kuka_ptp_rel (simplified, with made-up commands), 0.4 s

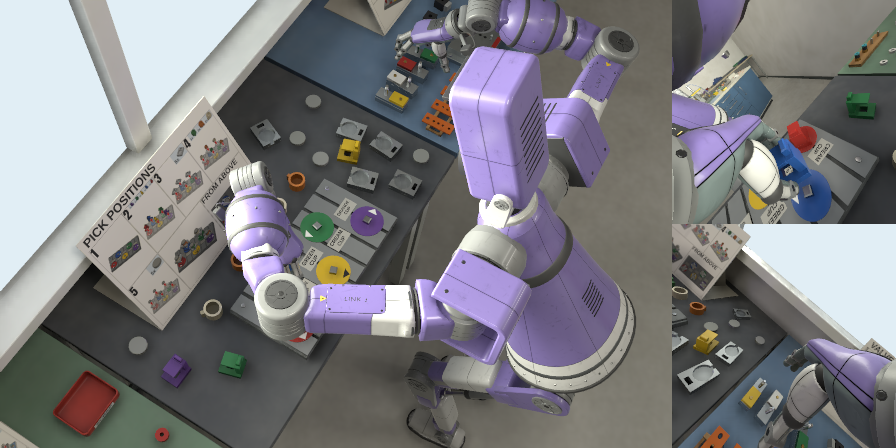R joints -9 80 46 120 78 -64 14, 442 -389 183, 0 0 -100, 98 18 0, 96, tips 15 -12 123, 23 106 124, 6 106 125, -10 40 66. L joints 116 36 -96 85 107 -114 -148, 453 204 113, -1 0 -100, 94 -35 -1, 36, tips 15 -21 124, 23 -72 126, 6 -72 125, -10 -42 56. Torso joints 396. Base. Camera 32 742 1623, 22 -40 -89, -85 -52 2

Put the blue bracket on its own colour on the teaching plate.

R: PTP_REL {A1 -0.09, A2 -0.02, A3 -0.14, A4 -0.04, A5 -0.07, A6 0.15, A7 -0.02}
L: PTP_REL {A1 2.34, A2 -4.33, A3 -11.59, A4 -2.21, A5 -0.01, A6 8.64, A7 -7.61}
L: GRIP(20.9)
L: SET_ring({ring_x 0.0, ring_y -1.4, ring_z -0.7})
SET_torso({t1 0.8})
